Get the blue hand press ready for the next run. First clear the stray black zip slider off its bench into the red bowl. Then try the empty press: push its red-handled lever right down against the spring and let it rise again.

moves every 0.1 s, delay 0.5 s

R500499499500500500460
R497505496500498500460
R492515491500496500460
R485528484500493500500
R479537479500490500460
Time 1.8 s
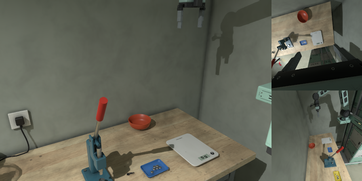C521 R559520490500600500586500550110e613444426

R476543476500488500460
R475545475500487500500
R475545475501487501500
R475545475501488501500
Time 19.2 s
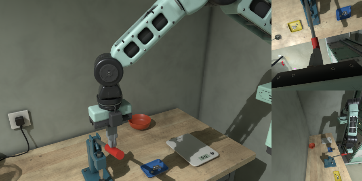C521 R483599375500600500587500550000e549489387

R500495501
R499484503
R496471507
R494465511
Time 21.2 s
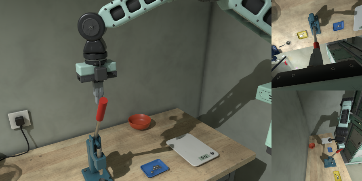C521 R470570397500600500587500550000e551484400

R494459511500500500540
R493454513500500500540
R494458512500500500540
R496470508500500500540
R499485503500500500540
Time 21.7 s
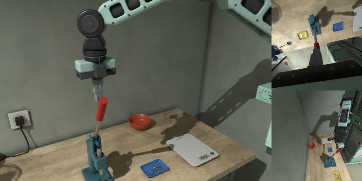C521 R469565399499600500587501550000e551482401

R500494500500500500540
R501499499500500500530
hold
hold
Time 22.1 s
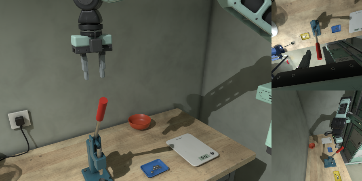C521 R466548404499600500587501550078e551482403

hold
hold
hold
hold
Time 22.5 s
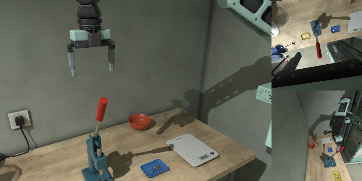C521 R466547404499600500587501550110e551482404

hold
hold
hold
hold
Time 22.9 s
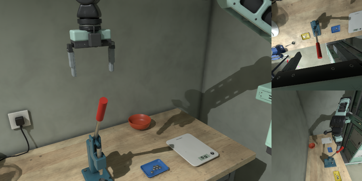C521 R466547404499600500587501550110e551482403

hold
hold
hold
hold
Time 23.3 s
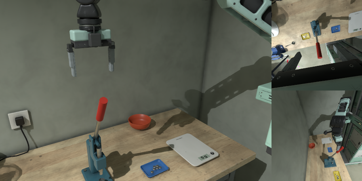C521 R466547404499600500587501550110e551482403

done
